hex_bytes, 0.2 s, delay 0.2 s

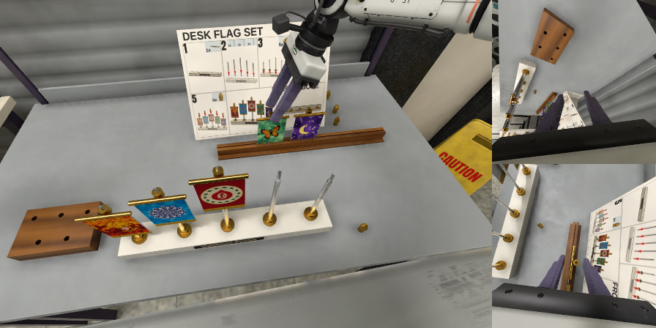R 71 402 452, -34 94 -5, -14 0 99, 46. L -472 289 243, 45 74 50, -75 0 66, 51. Base. Head -10 55. Camera 552, 0 82 57, 100 0 0

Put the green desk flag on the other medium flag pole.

7E980B85D800800800A448008008008008008009A5800800800800800
